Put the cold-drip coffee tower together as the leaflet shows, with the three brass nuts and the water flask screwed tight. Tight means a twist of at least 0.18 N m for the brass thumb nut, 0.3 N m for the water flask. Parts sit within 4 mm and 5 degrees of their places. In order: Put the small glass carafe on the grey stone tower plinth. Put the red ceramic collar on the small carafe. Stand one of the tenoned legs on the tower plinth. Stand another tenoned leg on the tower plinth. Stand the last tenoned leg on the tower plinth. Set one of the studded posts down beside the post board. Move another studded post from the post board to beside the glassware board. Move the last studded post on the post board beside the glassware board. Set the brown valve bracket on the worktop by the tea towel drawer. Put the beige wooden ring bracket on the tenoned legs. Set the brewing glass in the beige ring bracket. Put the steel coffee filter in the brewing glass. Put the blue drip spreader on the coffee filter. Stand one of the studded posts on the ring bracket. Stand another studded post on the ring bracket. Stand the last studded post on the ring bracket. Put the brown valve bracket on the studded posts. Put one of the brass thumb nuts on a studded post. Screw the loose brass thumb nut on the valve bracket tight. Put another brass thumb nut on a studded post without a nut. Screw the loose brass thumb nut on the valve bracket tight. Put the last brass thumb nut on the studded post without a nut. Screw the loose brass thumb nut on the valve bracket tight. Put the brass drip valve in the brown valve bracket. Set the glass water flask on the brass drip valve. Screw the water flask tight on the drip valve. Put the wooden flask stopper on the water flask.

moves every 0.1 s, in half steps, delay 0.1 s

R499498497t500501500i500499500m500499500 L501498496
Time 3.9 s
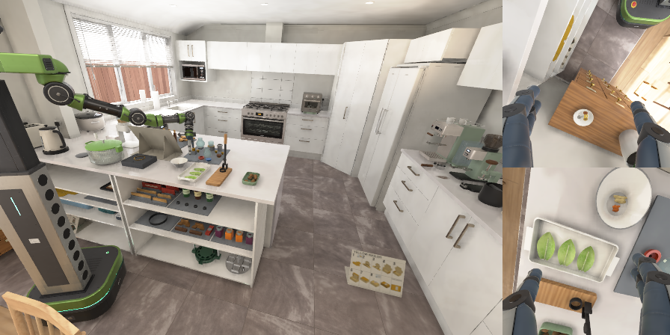C526 R392647622500600500485500599126t500425646i512574647m488574647e317581592 L005647622500600500515500401126t500575645i512426647m488426647e067575585

R489500513500492500500t500509500i500491500m500491500 L503498497501510498500
R475506537500480500500t500512500i500488500m500488500 L506498496500524496500
R458510563500468500500t500511499i500489499m500489499 L513506494498538493500
R446514582500460500500t500510499i500490499m500490499 L522522494497548490500
R441512591500454500500t500511500i500489500m500489500 L540544490495550490500
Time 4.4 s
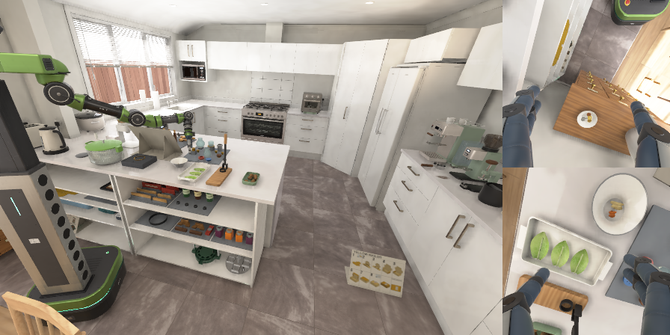C526 R388648628500600500474500597105t500438646i512560647m488560647e314584594 L006647622502600499503499400126t500575645i512426647m488426647e069578585

R436516591500452500500t500512500i500488500m500488500 L560570485495548490500
R438514592502452501500t500502500i500499500m500499500 L576592481495542490500
R438516592502452501500t500510500i500492500m500492500 L589606477497536492500
R444514588502456501500t500504500i500496500m500496500 L592610474498528495500
R449514579502460501500t500505500i500495500m500495500 L595612473499520497500
